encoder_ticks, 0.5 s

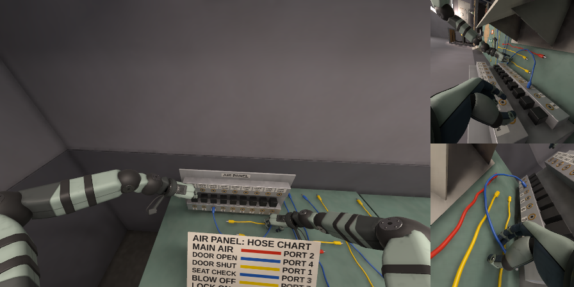R joints 90 38 28 76 -9 -21 -106, 512 -240 835, 8 -2 -100, 33 94 0, 30, tips 13 18 105, 20 61 106, 5 61 105, -8 34 56. L joints 108 59 63 115 29 -3 -133, 507 159 1052, 50 0 -86, -1 100 0, 16, tips 12 -19 104, 13 -60 106, 5 -36 62, -9 -34 55. Torso joints 844. Base. Camera 143 9 1595, 81 9 -58, 11 -99 0
3073,2481,2371,2917,1946,1808,844,30,13,18,105,20,61,106,5,61,105,-8,34,56,3272,2716,2760,3354,2373,2010,536,16,12,-19,104,13,-60,106,5,-36,62,-9,-34,55,844,0,0,2048

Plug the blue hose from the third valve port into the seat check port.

3092,2486,2365,2935,1953,1810,845,29,13,18,105,19,61,106,5,61,105,-8,34,56,3272,2716,2760,3354,2373,2010,536,16,12,-20,104,13,-60,106,5,-37,62,-9,-34,55,844,0,0,2048
